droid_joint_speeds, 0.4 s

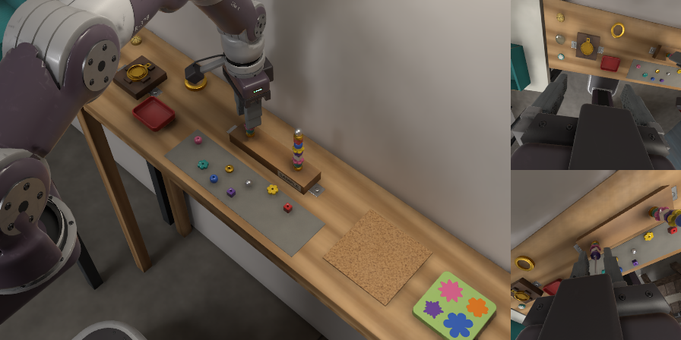R joints -14 70 9 69 0 33 35, 535 -71 86, 0 0 -100, -35 -94 0, 28. L joints 0 36 13 94 0 37 0, 490 188 258, 0 0 -100, 0 -100 0, 94. Torso joints 906. Base. Camera -2 -655 976, 41 44 -80, 69 -72 -5

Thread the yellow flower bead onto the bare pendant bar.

[-0.01, -0.03, 0.02, 0.04, 0.01, -0.03, -0.01, 0.70, 0.00, 0.00, 0.00, 0.00, 0.00, 0.00, 0.00, 0.00, 0.000, 0.000, 0.000, 0.000]
